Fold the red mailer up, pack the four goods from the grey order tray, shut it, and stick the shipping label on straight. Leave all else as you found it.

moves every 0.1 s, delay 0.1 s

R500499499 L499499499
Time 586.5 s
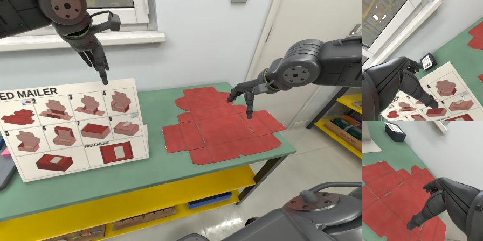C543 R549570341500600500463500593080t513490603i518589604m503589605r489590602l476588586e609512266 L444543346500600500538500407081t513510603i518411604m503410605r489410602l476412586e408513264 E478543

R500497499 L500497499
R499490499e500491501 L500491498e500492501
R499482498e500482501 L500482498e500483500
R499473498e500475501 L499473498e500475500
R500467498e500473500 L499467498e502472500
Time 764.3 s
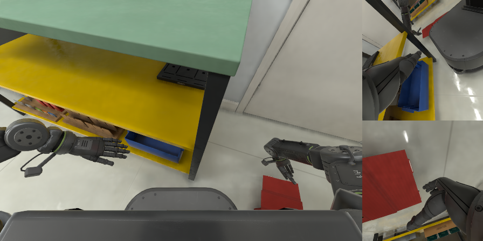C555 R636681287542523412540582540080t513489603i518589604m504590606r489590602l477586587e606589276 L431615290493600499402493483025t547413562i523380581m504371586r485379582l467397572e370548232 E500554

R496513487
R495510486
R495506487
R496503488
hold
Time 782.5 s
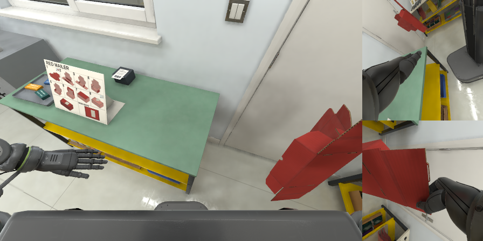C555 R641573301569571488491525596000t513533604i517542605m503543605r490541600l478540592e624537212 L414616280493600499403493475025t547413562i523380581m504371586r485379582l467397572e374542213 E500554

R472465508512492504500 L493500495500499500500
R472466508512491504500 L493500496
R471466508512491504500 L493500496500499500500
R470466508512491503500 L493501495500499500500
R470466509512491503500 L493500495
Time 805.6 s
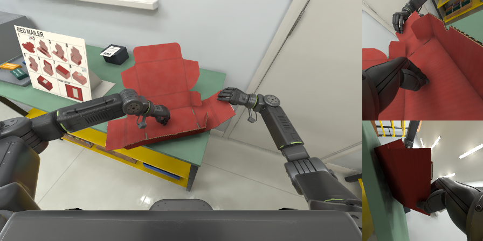C555 R545613362431546555432432472000t513533604i517543605m504543605r491540600l477541591e593604274 L480628337500600501409500458000t511460602i518463604m505460604r490458603l477431592e396576289 E500554

R488485497505500482500
R487485497504500482500
R486486496504500483500
R486487496504500483500
R486488496505500483500 L499509497499500500500
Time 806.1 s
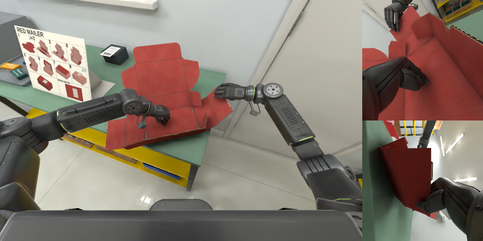C555 R540607361445560558417454469000t513533604i517542605m504543605r491540600l477541591e599599274 L480628337500600501409500458000t511460602i517463604m505460604r490458603l477431592e396576289 E500554

R485488496505500482500
R484489496505500482500
R483488496504500482500
R483489495504500482500
R481490495504499482500e500482516
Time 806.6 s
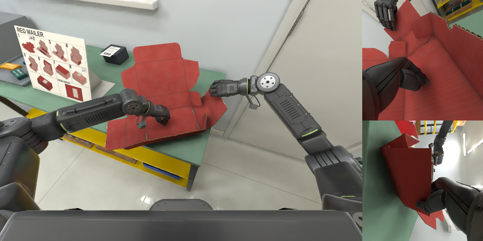C555 R534603360462568563408479467000t513533604i517542605m504543605r491540600l477541591e603592277 L480628337500600501409501458000t511460602i517463604m505460604r490458603l477431592e396576289 E500554

R480491494504499483500
R479492494504499483500
R479493494504500483500
R478495494504500482500
R478496494505500482500
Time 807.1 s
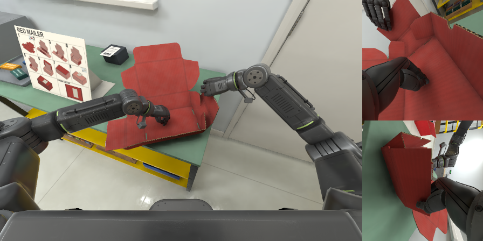C555 R526599358480572567406505466000t513533604i517542605m504543605r491540600l477541591e601586284 L480628337500600501409501458000t511460602i517463604m505460604r490458603l477431592e396576289 E500554

R477497494504500482500
R477498494504500482500
R477499495504500482500e480485523
R477500495504499482500e481480523
R478501495504500483500e481476523
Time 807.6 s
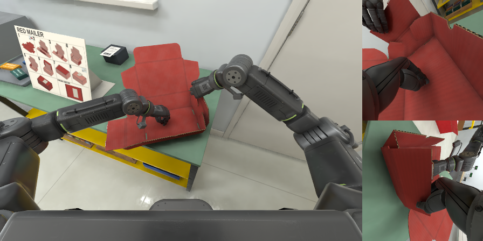C555 R518598356499570571411532467000t513533604i517542605m504543605r491540600l477541591e594581293 L480628337500600501409501458000t511460602i518463604m505460604r490458603l477431592e396576289 E500554

R479502495504500483500e480476522
R482503495503500486500e482479519
R487503496503499489500
R493501498502499493500
R497500499
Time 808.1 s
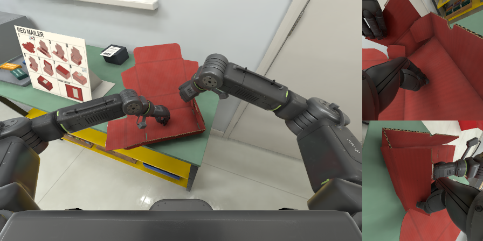C555 R510599354514565575421553470000t513533604i517542605m504543605r491540600l477541591e587572302 L480628337500600501409501458000t511460602i518463604m505460604r490458603l477431592e397576289 E500554

R499500499500500499500
hold
R499500500
hold
hold
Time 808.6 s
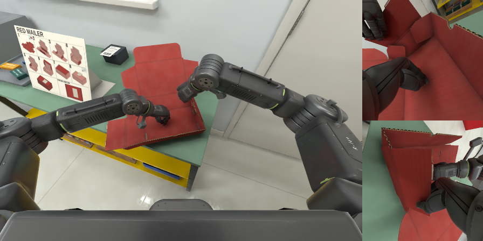C555 R509599354516564575422555470000t513533604i517542605m504543605r491540600l477541591e585571303 L480628337500600501409501458000t511460602i518463604m505460604r490458603l477431592e396576289 E500554

R502499500499500503500t501527486i498478487m500499500l500499500e506495498
R505499501498500507500t500513495i499490495r500499500
R510497502497500512500t500499500i500501500m500501500r500501500l500501500
R514497504496500517500l500502500
R517497504495500519500t500499500i501502500m500502500r500502500l500503500
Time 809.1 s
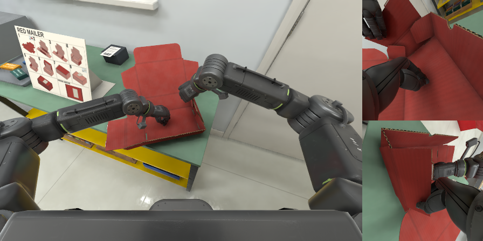C555 R510599354512566574419549469000t513532604i517543605m504543605r491540600l477540591e589571301 L480628337500600501409501458000t511460602i518463604m505460604r490458603l477431592e397576289 E500554

R518497504495500520500t500499500i500502500m500503500r500503500l500503500
R518498504495500521500t500497499i500504500m500505500r500505500l500504500
R519498504495500521500t500491499i500511500m500511500r500508501l499514501e524507478
R519499505495500521500t500485499i500515500m500515500r499517502l500518501
R519498504496500520500t500480499i500517500m500514500r499519502l500519500
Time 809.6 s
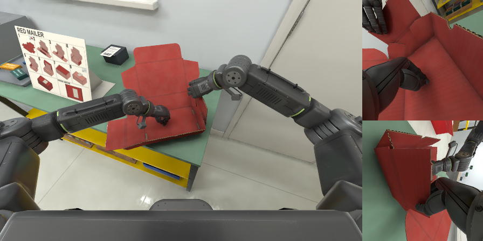C555 R517598355491572569408521466010t513526604i517548605m504549605r491546600l477547592e599575292 L480628337500600501409501458000t511460602i517463604m505460604r490458603l477431592e396576289 E500554

R517495503497501517500t500483499m500512501r499515501
R515489501497501513500t500488499r500508500l500508499
R511481498498500508500t500498500
R509475496t500505501m500501500
R506472494t500508501
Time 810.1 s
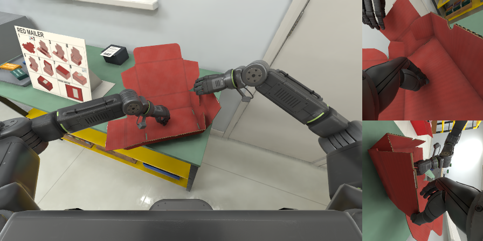C555 R523594356475571566406498467048t513504603i517565605m504565606r490565602l476567592e606576285 L480628337500600501409501458000t511460602i517463604m505460604r490458603l477431592e396576289 E500554

R506471494t499508501
R505475495
R504481496
R502488497
R501495498
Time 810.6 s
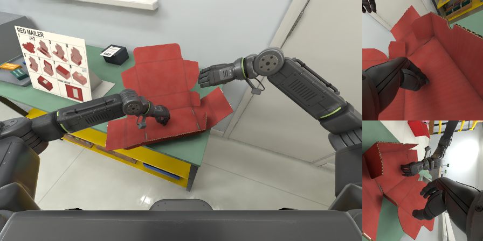C555 R526584354474571565406497466039t512513605i517565605m504565605r490565602l476568591e608572285 L480628337500600501409501458000t511460602i517463604m505460604r490458603l477431592e396576289 E500554

hold
hold
Rt500499500
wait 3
R499500501
hold
hold
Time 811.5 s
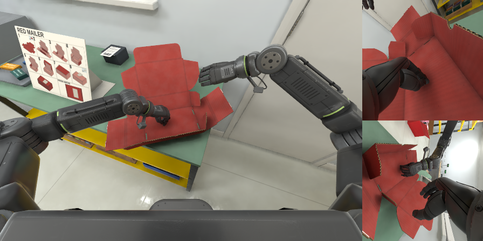C555 R526582354474571565406497466040t512513605i517565605m504565605r490565602l476568591e608572285 L480628337500600501409501458000t511460602i517463604m505460604r490458603l477431592e396576289 E500554

hold
R498501498498502501500t500503500i500498501m500497500r500497500l501496500
R496502497495505503500t500505500i500496501m500495500r500495500l501494500
R493503495490508505500i500495500m500495500l500494500
R491504493487510507500t500505500i500494500m500495500r500495500l500494500
R489504492485511507500t500504500i500494500m500495500r500495500l500495500
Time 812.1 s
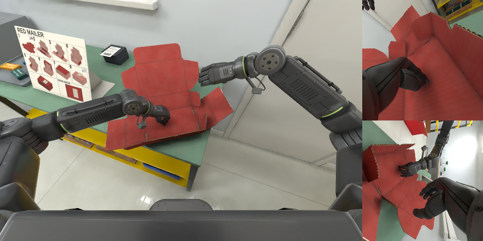C555 R525583353475574563405493471032t512517605i517562606m504561605r490561602l477562591e608572285 L480628337500600501409501458000t511460602i517463604m505460604r490458603l477431592e396576289 E500554

R489504491485512508500t500504500i500495500m500495500r500495500l500495500
R489504491484512508500t500505500i500494500m500495500r500495500l500495500
R489505491484513508500t500505500i500494500m500495500r500495500l500495500e500500501
R489505491484513508500t500505500i500494500m500494500r500495500l500495500
R489505492485512508500t500505500i500494500m500494500r500495500l500495500
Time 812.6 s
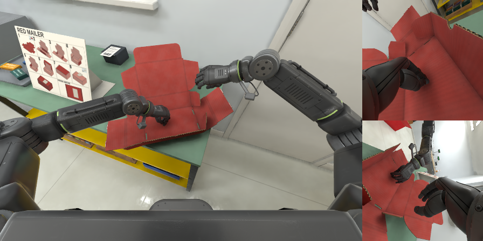C555 R521585349476584549403477491018t512523605i517553606m504554606r490554602l477555592e607573285 L480628337500600501409501458000t511460602i517463604m505460604r490458603l477431592e396576289 E500554

R489505492485512508500t500505500i500494500m500494500r500495500l500495500
R489505492484512508500t500505500i500494500m500494500r500495500l500495500
R489505492484512508500t500505500i500493500m500494500r500495500l500495500
R489505492484512508500t500505500m500495500r500495500l500495500
R489505492485513508500t500505499r500495500
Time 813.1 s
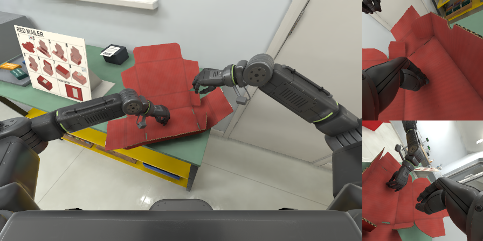C555 R516587345473590533407467516002t513530605i517545606m504545606r490547602l476547592e607574286 L480628337500600501409501458000t511460602i517463604m505460604r490458603l477431592e396576289 E500554

R489505492485513508500t500506500
R490507492486513506500t501510496i500495498m500497498
R490510491486513503500t503523490i499488495m500494497
R488515490488514498500i499489495m500494497
R487520490489515493500t507535477i498481489m501490494
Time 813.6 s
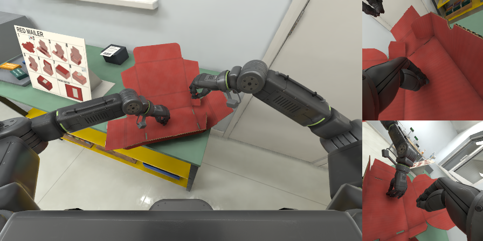C555 R512590341469593519416464540000t512535604i518540605m503541605r490542602l476544592e605576286 L480628337500600501409501458000t511460602i517463604m505460604r490458603l477431592e396576289 E500554

R486523491491515490500t507531481i499482491m501492495
R486524491491515488500i500483491
R486524490492516488500t508530480i498482490m501490494
R487525489492516488500t506524485i498486492m501491495
R489528491493513490500t506523487i498488493
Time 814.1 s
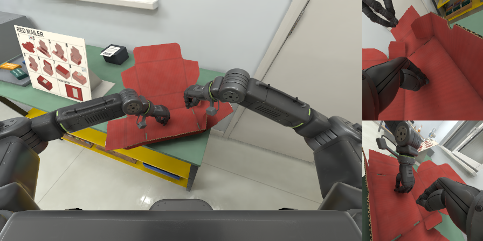C555 R507600337485598509424483562000t511541602i518538604m504542605r490542602l476544592e598579291 L480628337500600501409501458000t511460602i517463604m505460604r490458603l477431592e396576289 E500554

R491534493494510491500t505522487e483505509
R494541496495507493500t507529480i498484490m501489493e489503506
R495545498496505495500m501489494
R497541499497503497500i498484491
R498534499498502498500t507527481
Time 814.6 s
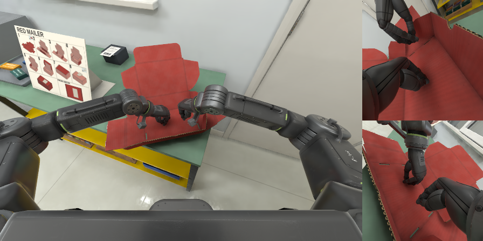C555 R503615334498600502433497574000t510543601i517537603m502542605r490542602l476544592e592582295 L480628337500600501409501458000t511460602i517463604m505460604r490458603l477431592e396576289 E500554

R500524499i498484491
R500518499t507526482
R500513500
R500512500
R500512500
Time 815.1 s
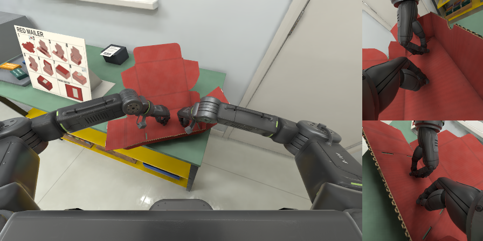C555 R503626334500600500434500575000t511543601i518538604m503542605r490542602l476544592e590587293 L480628337500600501409501458000t511460602i517463604m505460604r490458603l477431592e396576289 E500554

R500512500
hold
hold
hold
L499500497
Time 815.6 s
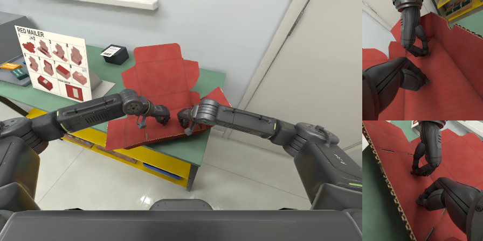C555 R503628335500600501434499575000t511543601i518537604m503541604r490542602l476544592e590588293 L480628338500600501409501458000t511460602i517463604m505460604r490458603l477431592e396576289 E500554

L498489497499501501500
L496472497499502500500
R501508498 L493458497499503500500m499510494
L483457491499506501500
L473464483499508503500
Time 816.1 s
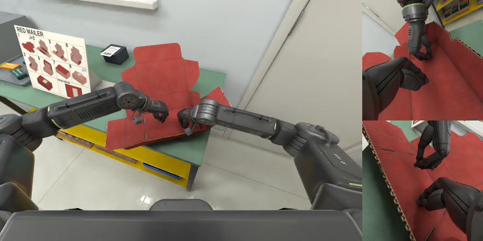C555 R503628334500600501434499575000t511543601i518537604m503541604r490542602l476544592e590588292 L478619336500600500408500460000t511459602i518462604m505458605r490458603l477431592e395573289 E500554

L465468477499509503500e475476479
L462470474498510504500
L461471474498510504500
L461474473498510504500
L462482468498510504500
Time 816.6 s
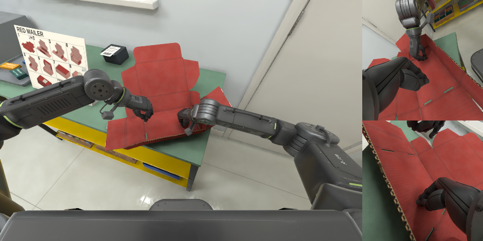C555 R503628334500600501434499575000t511543601i518537603m503541604r490542602l476544592e590588292 L463605327495600500404495473000t511459602i518462604m506458605r490458603l477431592e385564280 E500554

L463492462498509503500
L464498459498509503500
L465500457499509503500
L466500457499509503500
L465501456499509503500
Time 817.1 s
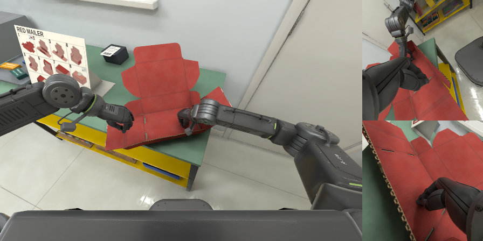C555 R503628334500600501434499575000t511543601i518537603m503541604r490542602l476544592e590588293 L448602311491600500401491486000t511459602i518462604m506458605r490458603l477431592e375558263 E500554

L465502456499509503500
L466503456498508503500
L471502462498507503500
L478501471498506502500
L487500483
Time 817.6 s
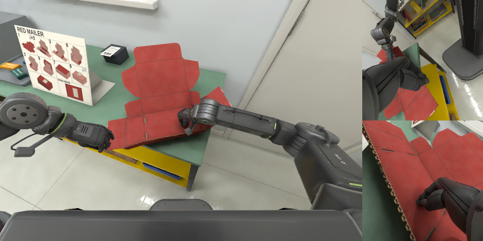C555 R503628335500600501434499575000t511543601i518537603m503541604r490542602l476544592e590588293 L434603294487599501401487497000t511459602i518462604m506458605r490458603l477431592e370550241 E500554

L494500492
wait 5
L501500500
hold
hold
Lt507473482i499509496m499506497
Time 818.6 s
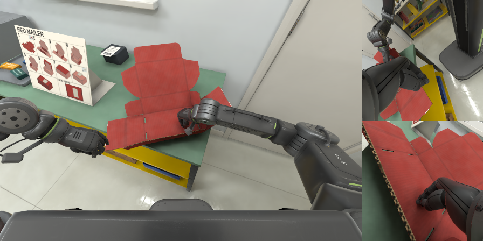C555 R503628335500600501434499575000t511543601i518537603m503541604r490542602l476544592e590588293 L431603291486599500401486500000t511459602i518462604m506458605r490458603l477431592e370548236 E500554

Lt516472483i501487503m498499501r499495502
Lt526468480i504457502m498469507r496473505l498494498
Lt534465474i505432487m500432495r495444497l495484494
Lt529468469i504439477m500425483r497434483l491473485
Lt515479473i502461478m500447478r499446474l492474483
Lm500475481r500473481
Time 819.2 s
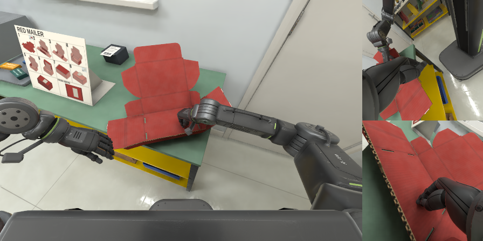C555 R503628335500600501434499575000t511543601i518537603m503541604r490542602l476544592e590588293 L431603291486599500401486500016t544426580i522398598m504398606r485408603l472416587e370548236 E500554

Lt499493491i500495495m500490491r500490491l498492492
Lt497497497i500496496m500495494r500496496l499496496
L502502499t497499500
L503507498500501501500t499500501i500500499
L504515495500502502500t500500501i500500499m500501500
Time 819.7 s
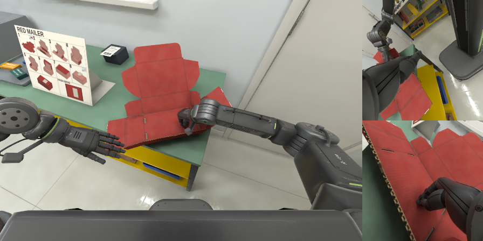C555 R503628335500600501434499575000t511543601i518537603m503541604r490542602l476544592e590588293 L431603291486599500401486500023t547413562i523381584m504373588r485379582l466396571e370548236 E500554

L505523491501502503500i500498498m500501500
L505529490500502503500m500497496
L505531492500502502500t501500500
L506533495500502501500i500499499
L507533499500502501500i500500499
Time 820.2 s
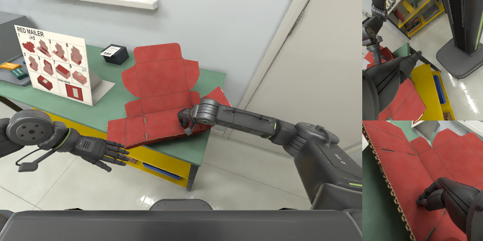C555 R503628335500600501434499575000t511543601i518537603m503541604r490542602l476544592e590588293 L433613288483599500401483502023t547413563i523379582m504375590r485378582l466396571e370549237 E500554

L507530501500502500500t499499500
L506525502
L504517501501501500500m500501500
Lt498499500m500497497
Lt499500500i500500501
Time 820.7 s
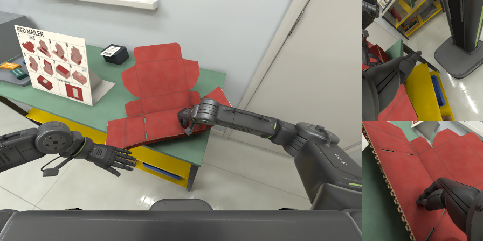C555 R503628335500600501434499575000t511543601i518537603m503541604r490542602l476544592e590588293 L435625288483598501402483505023t547413562i523379581m504374590r485378582l466396571e370554243 E500554

Lt501500500
Lt501500500m500500499
Li499500500m500500499
L501500501
L500499505500499500500t499500500m500501500
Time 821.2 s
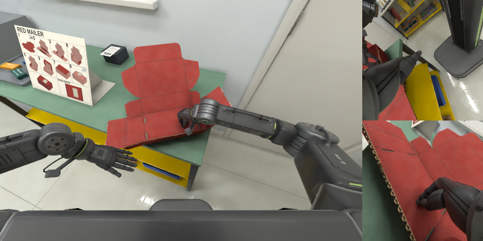C555 R503628335500600501434499575000t511543601i518537603m503541604r490542602l476544592e590588293 L435626288483598501402482505024t547413562i523379582m504374589r485378582l466396571e370554243 E500554

L499498510500498500500t501500500m500497496
L498496517500497500500t500500501i501500500
L498495523500495500500
L500492527500493501500t499500500l500502502
L504490527500492503500
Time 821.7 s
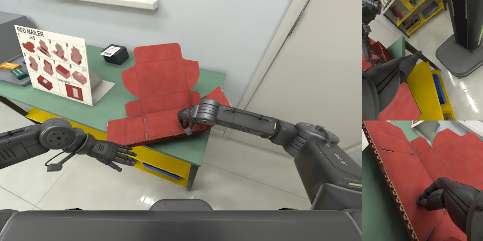C555 R503628335500600501434499575000t511543601i518537603m503541604r490542602l476544592e590588293 L435625293483598501402483502024t547413563i523379581m504374590r485378582l467396571e371555246 E500554

L506487526500492504500l500501501
L505486526500493504500l500499499e504503521
L503484525500496503500l499499498
L501484525500498503500m500501500
L501486522m500497496l498499498
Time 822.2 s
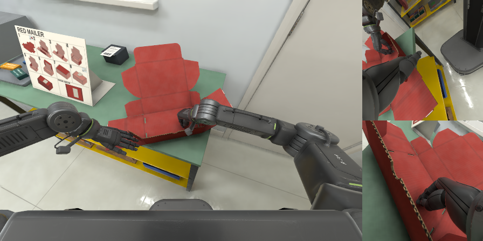C555 R503628335500600501434499575000t511543601i518537603m503541604r490542602l476544592e590588293 L436620304478598498403478492024t546413562i523379581m504374589r485378582l468398573e372558254 E500554

L502490517500500502500m500497496l498498498
L502494511
L502497505l500499500
Lr498499498
L501499500r497499498
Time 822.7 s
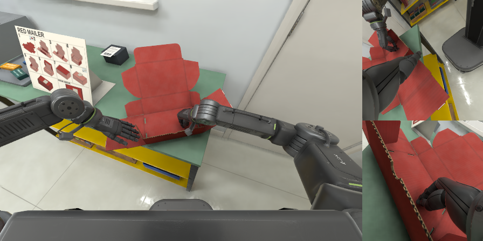C555 R503629334500600501434499575000t511543601i518537603m503541604r490542602l476544592e590588292 L436616311476597498403476492024t546413562i523379581m504374589r487379583l466396571e374559259 E500554

Lr497498498l500499499
Lr497498498
L501500503r498498498
L502500507500502501500r498498497
L504500514500504501500
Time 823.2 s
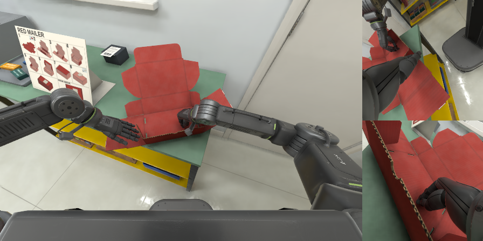C555 R503629334500600501434499575000t511543601i518537603m503541604r490542602l476544592e590588292 L436616311476597498403476492024t546413562i523379581m504374589r485379582l466395570e374559260 E500554

L505500521500506502500
L507500526500507502500r499499498
L507500529501508502500m500501500
L510501527501510502500m500497496r500499499
L514503524501513503500m500497496r500499500e517504531
